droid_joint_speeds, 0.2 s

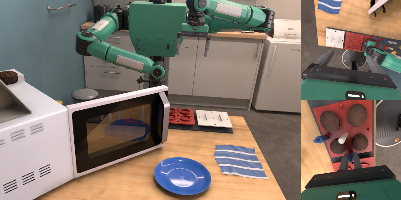R joints 80 12 -102 94 -100 77 -6, 515 42 54, -2 0 -100, -100 -1 2, 17. L joints 103 42 -84 105 -77 101 -115, 548 184 359, 0 0 -100, 0 -100 0, 110. Torso joints 603. Base. Camera 1708 94 634, -91 -7 -41, -9 100 4

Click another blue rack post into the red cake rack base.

[-0.02, 0.00, -0.01, -0.01, -0.01, -0.02, -0.01, 1.00, 0.00, 0.00, 0.00, 0.00, 0.00, 0.00, 0.00, 0.00, 0.000, 0.000, 0.000, 0.00]
